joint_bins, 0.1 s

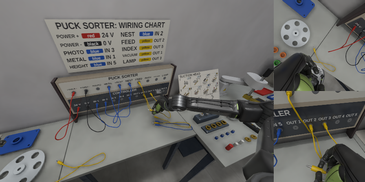R joints 82 71 -98 119 49 -49 107, 490 -248 126, 15 53 -83, 85 -50 -17, 0, tips 17 35 106, 19 56 108, 6 44 63, -10 42 57, -22 41 51. L joints 55 91 -31 117 119 -89 105, 348 299 327, -4 -87 -49, -37 -44 82, 14, tips 17 -26 106, 17 -68 108, 7 -44 74, -10 -40 66, -21 -39 59. Torso joints 475. Base. Head -17 36. Camera 106 -25 609, 77 -24 -59, -29 -96 0

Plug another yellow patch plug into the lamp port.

136 129 135 120 148 113 132 0 128 128 128 128 128 128 128 128 128 128 129 127 128 128 128 128 128 128 128 128 128 128 38 128 128 128 128 128 128 128 128 128 128 128 128 128 128 128 128 128 128 128 128 128
